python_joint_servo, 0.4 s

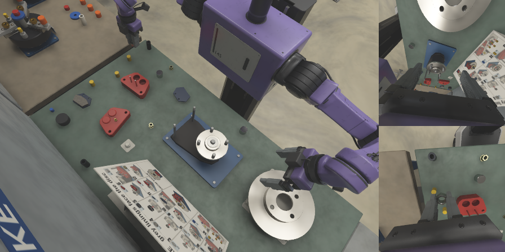R joints 117 118 75 141 -42 -133 64, 281 -410 123, 0 0 -100, -16 99 0, 24. L joints 147 102 63 120 -13 -130 -1, 355 355 254, 9 -46 -88, 98 18 0, 94. Torso joints 705. Base. Camera 676 293 888, -34 -28 -90, -71 70 5
right.servo_j([2.041, 2.063, 1.312, 2.459, -0.727, -2.327, 1.124])
right.gripper.move(0.024)
left.servo_j([2.572, 1.781, 1.101, 2.102, -0.226, -2.264, -0.017])
left.gripper.move(0.094)
torso.move(0.705)
base.move(0.000, 0.000, 0.000)

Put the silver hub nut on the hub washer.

right.servo_j([2.098, 1.907, 1.274, 2.452, -0.673, -2.309, 0.909])
right.gripper.move(0.020)
base.move(0.000, 0.000, -0.001)
